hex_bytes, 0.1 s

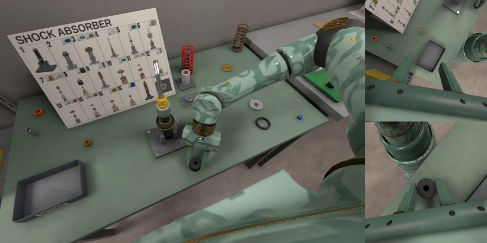R 42 510 168, -14 83 -55, -96 1 27, 38. L -440 180 131, 27 94 23, 64 1 -77, 56. Camera 544, 0 84 55, 100 0 0

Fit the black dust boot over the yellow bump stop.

8218017CD7F5802819ABC8008008008008008007CF
